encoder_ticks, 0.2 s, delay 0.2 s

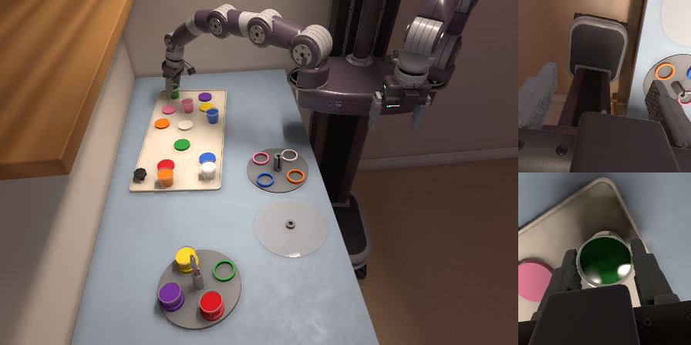R joints 122 82 0 42 5 42 -17, -254 -719 49, -7 -23 -97, -95 30 0, 53. L joints -34 2 23 100 0 55 34, 349 -7 323, 0 0 -100, 0 -100 0, 94. Torso joints 761. Base. Camera 1038 -337 853, -70 -1 -72, -1 100 0
3434,2986,2047,2525,2104,2529,1849,53,1665,2076,2305,3181,2049,2677,2431,94,761,0,0,2048

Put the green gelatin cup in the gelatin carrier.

3421,2842,2079,2645,2106,2520,1843,43,1666,2076,2305,3182,2049,2676,2430,94,761,0,0,2048
